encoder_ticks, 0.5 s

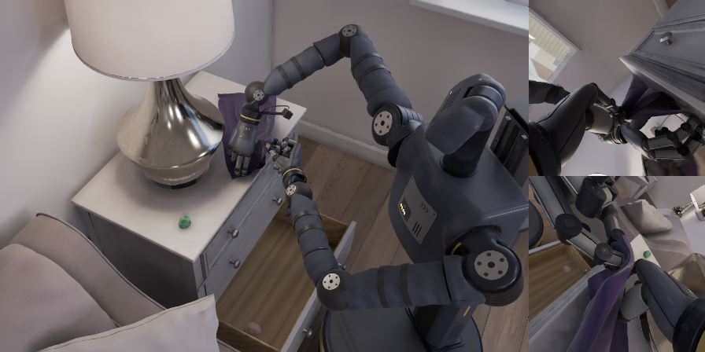R joints 30 99 -51 104 -51 44 103, 419 -452 761, 14 -7 -99, 50 87 1, 52, tips 14 13 124, 24 81 126, 6 80 126, -10 41 66, -21 39 60. L joints 64 -18 -96 76 17 0 -51, 343 -427 845, 50 -86 5, 85 50 18, 0, tips 13 -40 125, 24 -48 125, 6 -50 127, -10 -43 56, -22 -42 51. Torso joints 532. Camera 692 661 2007, -19 -63 -75, -96 28 1
2387,3172,1472,3228,1467,2544,3223,52,14,13,124,24,81,126,6,80,126,-10,41,66,-21,39,60,2780,1840,952,2908,2245,2052,1463,0,13,-40,125,24,-48,125,6,-50,127,-10,-43,56,-22,-42,51,532

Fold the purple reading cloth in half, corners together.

2386,3168,1471,3224,1469,2544,3219,52,15,13,124,24,81,126,6,80,126,-10,41,65,-21,39,59,2780,1840,952,2908,2245,2052,1463,0,20,-74,106,18,-31,117,4,-30,115,-10,-44,56,-21,-42,51,532
